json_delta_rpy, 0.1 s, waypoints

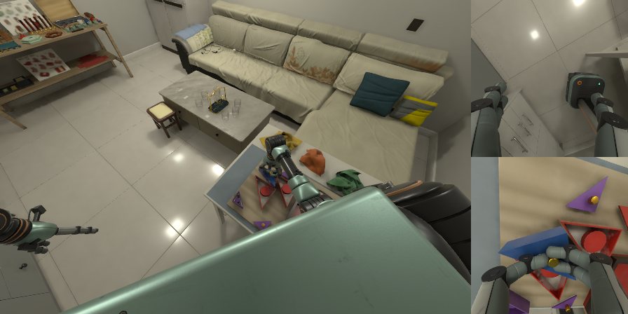R 441 -340 868, -13 -4 -99, -70 -71 12, 0, tips 0 -9 129, 12 4 129, -12 12 131. L 386 493 1026, -1 0 -100, 0 -100 0, 126, tips 0 75 145, 12 -74 147, -12 -74 147. Base. Head -20 56. Camera 130 -20 1634, 52 -19 -83, -34 -94 1

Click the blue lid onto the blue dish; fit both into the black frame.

{"right": {"position": {"x": -3.1, "y": -1.3, "z": 1.6}, "rotation": {"roll": 0.1, "pitch": -0.3, "yaw": 0.6}, "thumb": {"thumb_x": 0.0, "thumb_y": 7.5, "thumb_z": -4.5}, "index": {"index_x": 0.0, "index_y": -4.2, "index_z": -2.5}, "middle": {"middle_x": 0.0, "middle_y": -8.9, "middle_z": -4.6}}, "left": {"position": {"x": -3.0, "y": -1.5, "z": 1.7}, "rotation": {"roll": 0.2, "pitch": -0.3, "yaw": 0.0}}, "base": {"forward": -16.5, "left": -1.9, "turn_left": -2.1}, "head": {"pan": 0.3, "tilt": 0.0}}
